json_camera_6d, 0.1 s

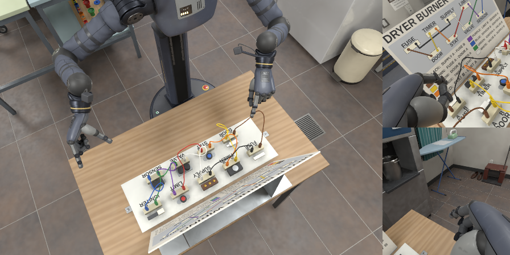R -312 81 937, 50 74 45, -70 65 -30, 72, tips 15 -12 123, 15 106 124, 6 43 74, -10 41 66, -22 40 60. L 229 -95 1092, -13 60 79, -9 -80 59, 0, tips 33 -78 95, 28 -110 122, 5 -41 64, -10 -38 59, -22 -37 55. Camera 1131, -4 -46 -89
{"right": {"position": [-0.312, 0.081, 0.937], "rotation": [0.516, 0.167, -0.840, -0.698, 0.651, -0.299], "gripper": 0.072, "thumb": [0.015, -0.012, 0.123], "index": [0.015, 0.106, 0.124], "middle": [0.006, 0.043, 0.074], "ring": [-0.010, 0.041, 0.066], "little": [-0.022, 0.040, 0.060]}, "left": {"position": [0.229, -0.095, 1.092], "rotation": [-0.987, -0.011, -0.159, -0.086, -0.802, 0.591], "gripper": 0.000, "thumb": [0.033, -0.078, 0.095], "index": [0.028, -0.110, 0.122], "middle": [0.005, -0.041, 0.064], "ring": [-0.010, -0.038, 0.059], "little": [-0.022, -0.037, 0.055]}}

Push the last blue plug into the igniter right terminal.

{"right": {"position": [-0.312, 0.081, 0.937], "rotation": [0.516, 0.167, -0.840, -0.698, 0.650, -0.299], "gripper": 0.071, "thumb": [0.015, -0.012, 0.123], "index": [0.015, 0.105, 0.124], "middle": [0.006, 0.044, 0.073], "ring": [-0.010, 0.041, 0.066], "little": [-0.022, 0.040, 0.060]}, "left": {"position": [0.251, -0.132, 1.104], "rotation": [-0.973, -0.039, -0.229, -0.107, -0.800, 0.591], "gripper": 0.000, "thumb": [0.033, -0.078, 0.095], "index": [0.028, -0.109, 0.122], "middle": [0.005, -0.041, 0.064], "ring": [-0.010, -0.038, 0.059], "little": [-0.022, -0.037, 0.055]}}
